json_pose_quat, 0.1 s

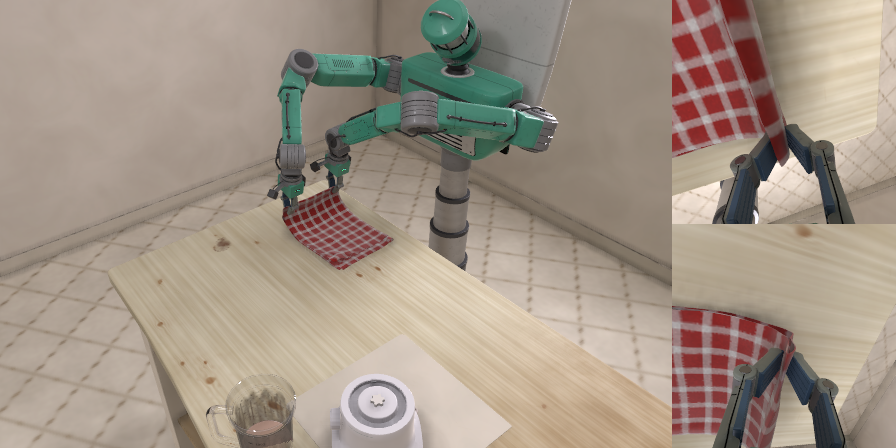R 568 -199 988, 0 -20 -98, 0 -98 20, 5. L 380 -204 990, -1 -20 -98, 0 -98 20, 4. Base. Camera 1409 1129 2040, -50 -64 -58, -78 62 -2
{"right": {"position": [0.568, -0.199, 0.988], "rotation": [0.100, 0.995, -0.001, -0.002], "gripper": 0.005}, "left": {"position": [0.380, -0.204, 0.990], "rotation": [0.102, 0.995, -0.003, -0.007], "gripper": 0.004}, "base": [0.000, 0.000, 0.000]}

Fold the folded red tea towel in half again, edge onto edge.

{"right": {"position": [0.569, -0.225, 0.962], "rotation": [0.121, 0.993, -0.001, -0.002]}, "left": {"position": [0.382, -0.230, 0.965], "rotation": [0.123, 0.992, 0.001, -0.006], "gripper": 0.002}}
